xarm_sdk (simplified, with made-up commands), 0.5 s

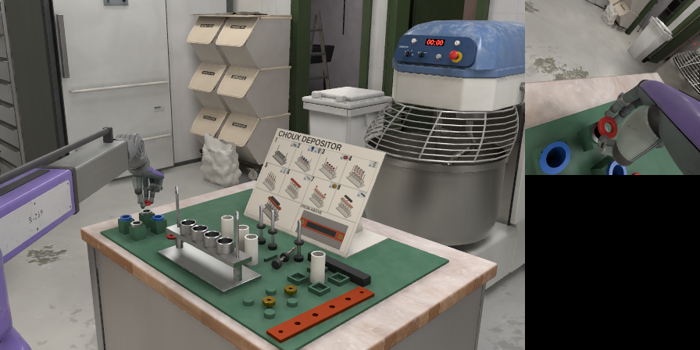R 719 564 987, 0 0 -100, 83 56 0, 27, tips 15 27 121, 24 69 122, 6 68 123, -8 29 65, -16 31 56. Base. Camera -67 -809 1550, 65 70 -30, 74 -68 0
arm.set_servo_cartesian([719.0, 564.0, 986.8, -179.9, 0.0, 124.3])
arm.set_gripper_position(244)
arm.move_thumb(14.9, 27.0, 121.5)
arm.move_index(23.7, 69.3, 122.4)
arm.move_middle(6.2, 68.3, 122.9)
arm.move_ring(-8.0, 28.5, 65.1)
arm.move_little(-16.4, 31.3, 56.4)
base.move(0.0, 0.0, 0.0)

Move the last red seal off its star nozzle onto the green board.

arm.set_servo_cartesian([697.8, 514.9, 989.1, -179.8, 0.0, 111.9])
arm.set_gripper_position(110)
arm.move_thumb(15.2, 35.2, 119.4)
arm.move_index(23.0, 65.2, 121.8)
arm.move_middle(6.1, 63.0, 121.4)
arm.move_ring(-8.2, 28.5, 63.3)
arm.move_little(-15.8, 31.5, 57.3)
base.move(0.2, 0.0, 0.0)
